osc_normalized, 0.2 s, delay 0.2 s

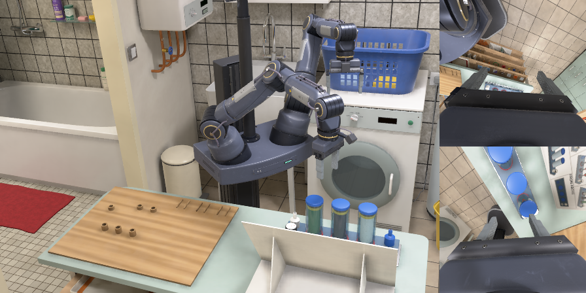R 573 -51 264, 0 0 -100, 30 -95 0, 70. L 248 282 353, 16 -11 -98, 56 83 0, 110. Base. Camera 1698 -949 1125, -80 37 -47, 46 89 -8

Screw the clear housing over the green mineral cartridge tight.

[-0.003, 0.031, 0.022, 0.005, 0.002, 0.044, -0.27, 0.000, 0.000, 0.000, 0.000, 0.000, 0.000, -1.00, 0.000, 0.000, 0.000]
